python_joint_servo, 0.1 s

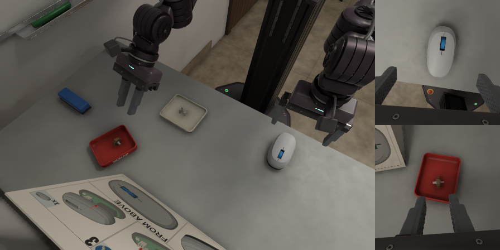R joints 7 -6 -19 78 19 -48 -3, 596 -86 117, 61 3 -79, 5 -100 0, 31. L joints -15 0 4 110 17 -95 -7, 367 274 126, 0 0 -100, 23 -97 0, 110. Torso joints 872. Camera 749 275 595, -38 -37 -85, -68 73 -1
right.servo_j([0.122, -0.098, -0.327, 1.356, 0.324, -0.831, -0.049])
right.gripper.move(0.031)
left.servo_j([-0.269, 0.007, 0.070, 1.916, 0.294, -1.650, -0.130])
left.gripper.move(0.110)
torso.move(0.872)

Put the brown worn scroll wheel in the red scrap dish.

right.servo_j([0.047, -0.073, -0.364, 1.472, 0.374, -0.887, -0.073])
